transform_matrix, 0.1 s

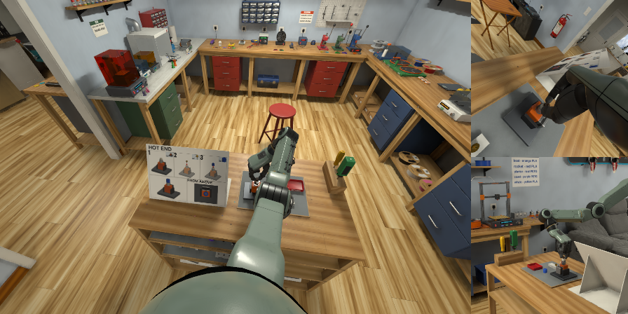R 658 -221 138, 0 0 -100, 0 100 0, 3, tips 21 41 148, 21 71 149, 9 54 76, -13 52 68. Base. Camera 110 -15 865, 69 -12 -71, -17 -98 0
matrix: -1.000 -0.004 0.002 0.658 -0.004 1.000 -0.001 -0.221 -0.002 -0.001 -1.000 0.138; gripper: 0.003; thumb: 0.021 0.041 0.148; index: 0.021 0.071 0.149; middle: 0.009 0.054 0.076; ring: -0.013 0.052 0.068
base: 0.000 0.000 0.000

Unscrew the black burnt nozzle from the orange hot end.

matrix: -1.000 -0.002 0.001 0.658 -0.002 1.000 -0.003 -0.221 -0.001 -0.003 -1.000 0.138; gripper: 0.005; thumb: 0.021 0.039 0.148; index: 0.022 0.072 0.149; middle: 0.008 0.054 0.076
